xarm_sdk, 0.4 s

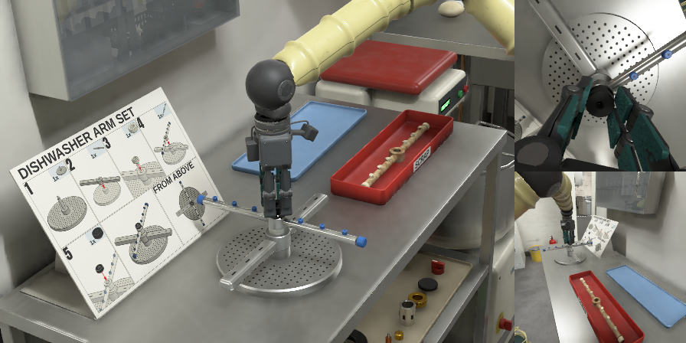R 649 189 133, 0 0 -100, -62 78 0, 31. Camera -93 1357 906, 49 -74 -46, -85 -53 -6
arm.set_servo_cartesian([649.2, 189.4, 133.2, 179.9, 0.2, -141.4])
arm.set_gripper_position(235)

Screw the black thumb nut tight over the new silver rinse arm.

arm.set_servo_cartesian([649.3, 189.4, 132.0, 179.9, 0.1, -193.2])
arm.set_gripper_position(1)
